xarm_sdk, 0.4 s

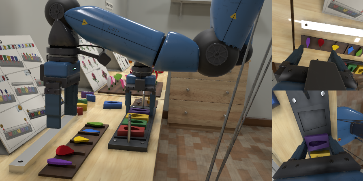R 360 -157 753, 0 0 -100, -100 0 0, 70. L 495 215 825, 0 0 -100, 0 -100 0, 94. Camera 264 846 1016, 11 -98 -19, -99 -12 5
right.set_servo_cartesian([359.5, -157.1, 753.4, 179.8, 0.0, -90.3])
right.set_gripper_position(631)
left.set_servo_cartesian([495.0, 214.6, 824.6, -180.0, 0.0, 0.0])
left.set_gripper_position(850)

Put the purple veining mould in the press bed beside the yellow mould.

right.set_servo_cartesian([359.7, -157.0, 753.9, 179.8, 0.0, -90.4])
right.set_gripper_position(757)
